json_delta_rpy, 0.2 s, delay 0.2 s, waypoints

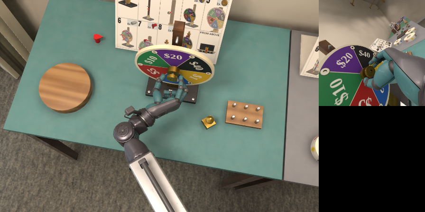R 810 114 231, 96 -28 -1, -28 -96 9, 43, tips 15 18 122, 24 76 123, 6 76 123, -9 31 78, -18 32 70. Base. Camera 422 194 1131, 32 -3 -95, -11 -99 0

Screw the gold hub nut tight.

{"arm": {"position": {"x": -0.3, "y": 0.0, "z": -0.2}, "rotation": {"roll": -50.0, "pitch": 12.6, "yaw": -5.8}, "thumb": {"thumb_x": -0.1, "thumb_y": 0.2, "thumb_z": 0.0}, "index": {"index_x": 0.0, "index_y": -0.1, "index_z": 0.0}, "middle": {"middle_x": -0.1, "middle_y": 0.1, "middle_z": -0.2}, "ring": {"ring_x": 0.0, "ring_y": -0.6, "ring_z": -1.1}, "little": {"little_x": 0.3, "little_y": 0.1, "little_z": 0.3}}, "base": {"forward": 0.0, "left": -0.5, "turn_left": 0.0}}
